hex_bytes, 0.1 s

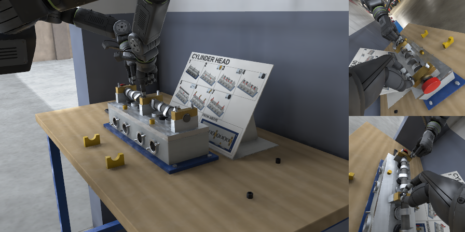R -108 268 1119, 0 100 0, -7 0 100, 1, tips 12 29 104, 15 49 106, 6 37 53, -9 34 48, -18 35 44. L -167 268 1317, 0 100 0, -47 0 88, 2, tips 14 -28 104, 13 -48 105, 6 -38 53, -8 -35 48, -18 -35 43. Base. Camera 442, -1 30 95, 100 3 0

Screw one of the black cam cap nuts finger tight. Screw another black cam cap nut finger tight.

8078007FF7FD8008B2FFF8008008008008008008008008008008008008008008008048068047F47FE89AFED800800800800800800800800800800800800800800800800800800
